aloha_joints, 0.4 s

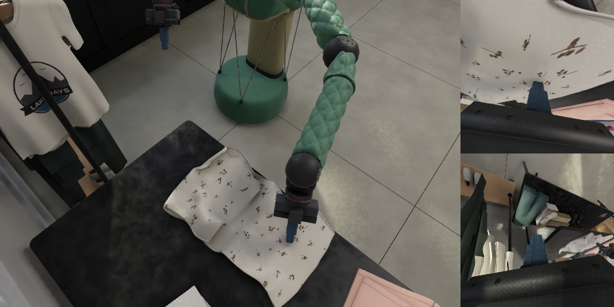R joints 95 23 -84 107 72 -70 52, 766 156 967, 43 38 -82, -59 80 7, 0. L joints 85 55 -80 40 70 -60 17, 984 908 850, 45 33 -83, -50 86 6, 0. Torso joints 490. Camera 1302 956 1680, -41 -36 -84, -68 74 2
[1.491, 0.962, -1.389, 0.693, 1.229, -1.045, 0.294, 0.00, 1.655, 0.397, -1.467, 1.859, 1.253, -1.228, 0.912, 0.00, 0.490]

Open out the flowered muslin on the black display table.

[1.498, 0.967, -1.387, 0.695, 1.213, -1.038, 0.307, 0.00, 1.654, 0.397, -1.467, 1.859, 1.253, -1.227, 0.912, 0.00, 0.490]
